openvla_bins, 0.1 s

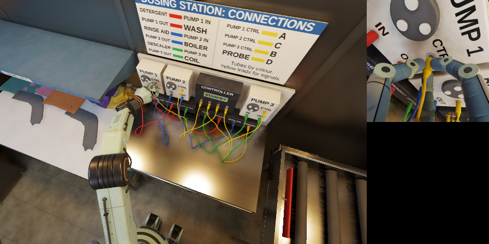R -166 -203 979, 40 -61 68, 82 -10 -57, 10, tips 0 -13 145, 12 6 146, -11 6 146. Base. Camera 1909, -2 -48 -88

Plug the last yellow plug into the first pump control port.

128 127 128 128 128 128 0 128 128 128 128 128 128 128 128 128 128 128 128
